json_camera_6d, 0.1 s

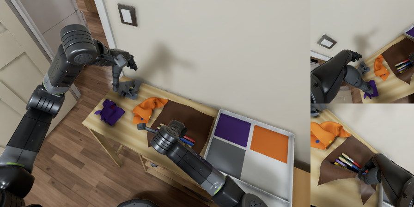R 75 147 757, 5 58 81, 47 -73 49, 0, tips 14 41 124, 17 51 126, 6 45 63, -10 43 56, -22 41 51. L -106 -92 602, 5 59 81, -47 73 -50, 96, tips 15 12 123, 21 -106 124, 4 -106 125, -13 -107 122, -28 -104 102. Base. Camera 1613, -5 -58 -81
{"right": {"position": [0.075, 0.147, 0.757], "rotation": [-0.882, -0.356, 0.309, 0.469, -0.732, 0.495], "gripper": 0.000, "thumb": [0.014, 0.041, 0.124], "index": [0.017, 0.051, 0.126], "middle": [0.006, 0.045, 0.063], "ring": [-0.010, 0.043, 0.056], "little": [-0.022, 0.041, 0.051]}, "left": {"position": [-0.106, -0.092, 0.602], "rotation": [0.881, 0.356, -0.311, -0.470, 0.729, -0.498], "gripper": 0.096, "thumb": [0.015, 0.012, 0.123], "index": [0.021, -0.106, 0.124], "middle": [0.004, -0.106, 0.125], "ring": [-0.013, -0.107, 0.122], "little": [-0.028, -0.104, 0.102]}, "base": [0.000, 0.000, 0.000]}

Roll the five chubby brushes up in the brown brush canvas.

{"right": {"position": [0.071, 0.158, 0.756], "rotation": [-0.881, -0.356, 0.310, 0.470, -0.731, 0.495], "gripper": 0.000, "thumb": [0.021, 0.079, 0.102], "index": [0.025, 0.012, 0.100], "middle": [0.006, 0.045, 0.063], "ring": [-0.011, 0.042, 0.056], "little": [-0.021, 0.041, 0.051]}, "left": {"position": [-0.106, -0.092, 0.602], "rotation": [0.881, 0.357, -0.309, -0.470, 0.728, -0.498], "gripper": 0.096, "thumb": [0.015, 0.012, 0.123], "index": [0.021, -0.106, 0.124], "middle": [0.004, -0.106, 0.125], "ring": [-0.013, -0.107, 0.122], "little": [-0.028, -0.104, 0.102]}, "base": [0.000, 0.000, 0.000]}
